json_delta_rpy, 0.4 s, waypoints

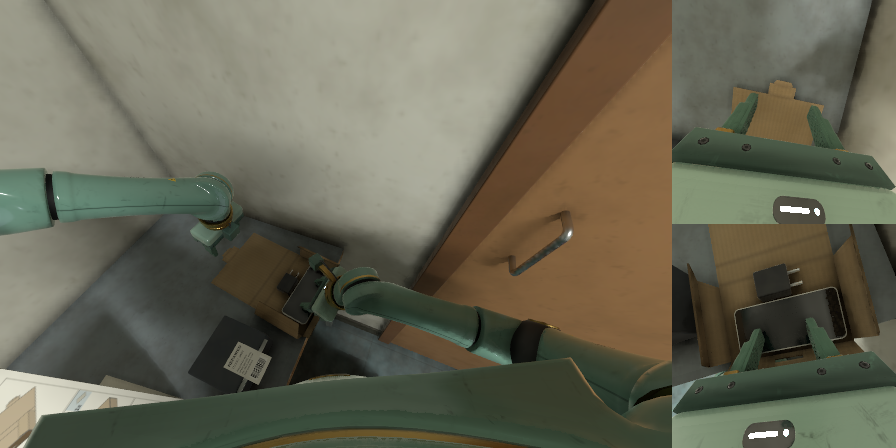R 344 32 826, 32 49 -81, 84 -55 0, 59. L 485 253 891, 15 24 -96, 84 -55 0, 70. Base. Head -5 54. Camera 117 -6 1433, 59 -5 -81, -9 -100 0

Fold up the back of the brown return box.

{"right": {"position": {"x": -0.8, "y": -1.7, "z": -4.3}, "rotation": {"roll": -0.9, "pitch": 0.5, "yaw": 0.0}, "grip": 0.55}, "left": {"position": {"x": 12.3, "y": 15.4, "z": -45.3}, "rotation": {"roll": -9.2, "pitch": 5.8, "yaw": -0.4}, "grip": 0.69}, "base": {"forward": 0.0, "left": 0.0, "turn_left": -0.1}, "head": {"pan": 0.5, "tilt": -0.1}}
